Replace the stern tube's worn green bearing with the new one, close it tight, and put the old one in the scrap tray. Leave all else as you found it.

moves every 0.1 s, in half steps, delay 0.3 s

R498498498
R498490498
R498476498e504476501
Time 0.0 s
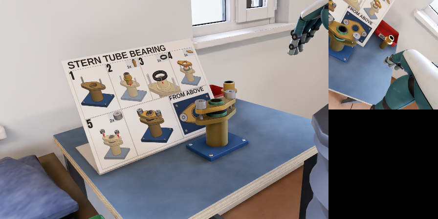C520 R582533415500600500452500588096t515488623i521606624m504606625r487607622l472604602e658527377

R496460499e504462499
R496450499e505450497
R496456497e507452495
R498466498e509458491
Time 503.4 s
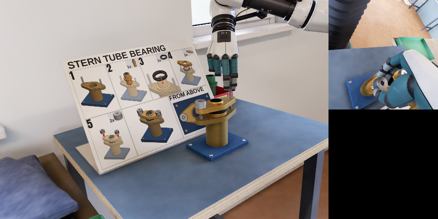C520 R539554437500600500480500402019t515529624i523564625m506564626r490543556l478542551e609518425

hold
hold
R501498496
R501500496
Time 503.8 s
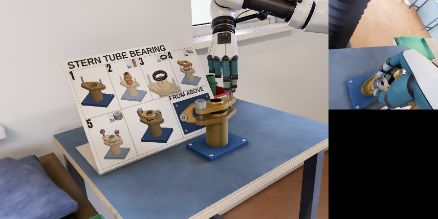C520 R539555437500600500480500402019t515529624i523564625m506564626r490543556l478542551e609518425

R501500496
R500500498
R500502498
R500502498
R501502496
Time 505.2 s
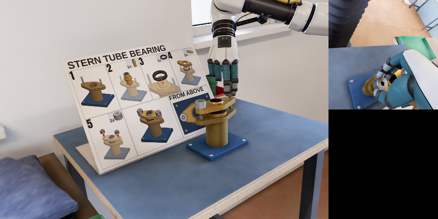C520 R539557437500600500480500402020t515529624i523563625m506564625r490543556l478542551e609519424

R500502498
hold
R500498498
hold
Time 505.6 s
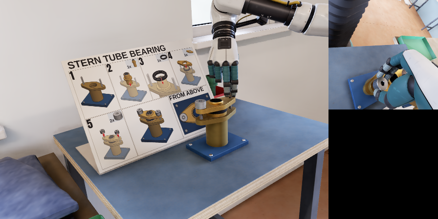C520 R539558437500600500480500402020t515529624i523563625m506563625r490543556l478542551e609519424

hold
R498498498500516500500
R498500498500532500500
R500498498500538500500
R498498498500540500500m500492497
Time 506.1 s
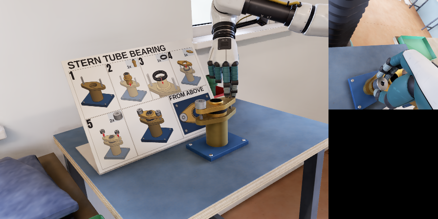C520 R539558437500600500480500402019t515529624i523563625m506563625r490543556l478542551e608519423

R499498496500540500500
R499498496500538500500
R499498496500538500500
R499498496500540500500
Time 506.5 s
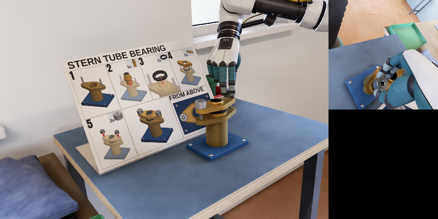C520 R539558437501600500460500408019t514529624i523563625m506564625r490543556l478542551e617517426

R498498498500540500500
R498498498500540500500
R498498498500538500500
R498498498502540500500
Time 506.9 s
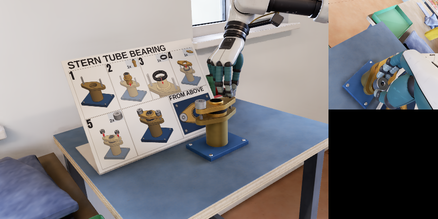C520 R539559437501600500433500426020t514528624i523563625m506563625r490543556l478542551e627512429

R498498498502540500500
R498498498500540502500
R498498498500538502500t503517495
R498498498500538500500
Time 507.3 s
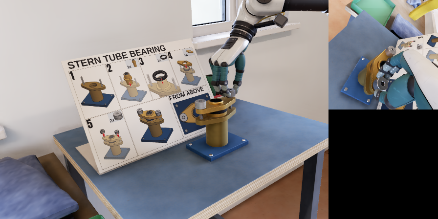C520 R539558437501600499415501448020t514529624i523563625m506564625r490543556l478542551e635506431

R498498498500540498500
R498498498500540500500
R498498498500540500500
R500498498500538500500
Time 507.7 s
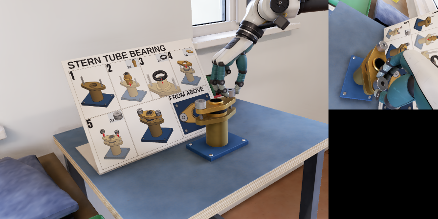C520 R539558437500600499403500474020t514529624i523563625m506564625r490543556l478542551e640502431

R500500498500538500500
R498500498502540498500
R498498498500540498500
R498498498500540500500
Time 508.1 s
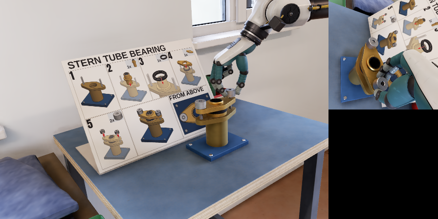C520 R539558437500600499400500502020t514529624i523563625m506564625r490543556l478542551e643506428

R498498498500540500500
R498498498500540498500
R498498498500538498500
R500498498502538498500t503516495i499492497
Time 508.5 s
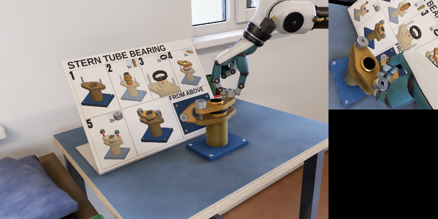C520 R539559437500600499405500531020t514529624i523563625m507564625r490543556l478542551e642517419

R500500498502538500500
R500500498500540500500
R500498498500540498500
R500498498500538498500
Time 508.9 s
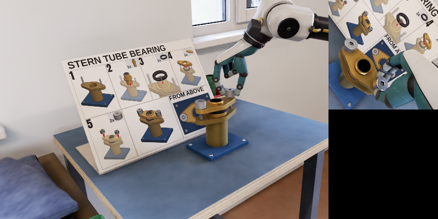C520 R539558437500600499417500556020t515529624i524563625m507564625r490543556l478542551e636529408

R501498496500538498500
R501498496500540500500
R499498496500540500500
R499498496500540498500
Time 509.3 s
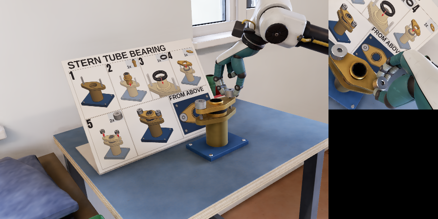C520 R539559437499600499436500577019t516529624i524564625m507564625r490543556l478542551e627538396

R498498498500538498500
R498498498500538500500
R500498498500538500500
R500498498500540500500
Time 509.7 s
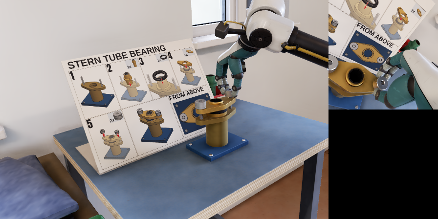C520 R539559437499600499458500591019t516529624i524564625m507564625r490543556l478542551e617543386

R500498498500540498500
R500498498500538498500
R500498498500538500500
R500498498500536500500
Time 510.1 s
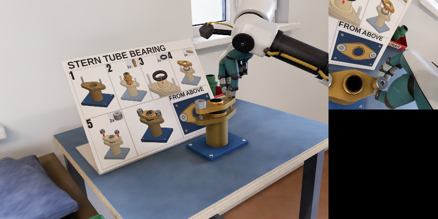C520 R539559437499600499488501599019t516529624i524564625m507564625r490543556l478542551e608544380

R500498498500524500500
hold
hold
Rt501512497i499494498m499494498
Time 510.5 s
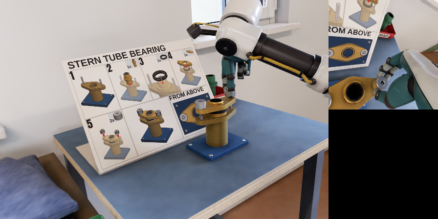C520 R539559437499600500516501599019t516529624i524564625m507564625r490543556l478542551e600544378

Rt500504499i500498499m500498499
Rt500499500i500501500m500501500
Rt500497500i500503500m500503500
Rt500495500i500505500m500505500
Rt500491500i500510501m500510500r500498504l501498502
Rt500493500i500507501m500508500r500499503l501497503
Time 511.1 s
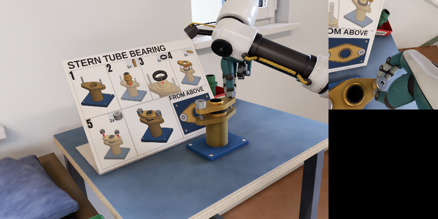C520 R539559437499600500520501598021t516528624i524564625m506564625r490543556l478542551e599543378

Rt500496500m500504500r500498506l500498505
Rr500500504
Rr500500504
Rr500500502l501500502
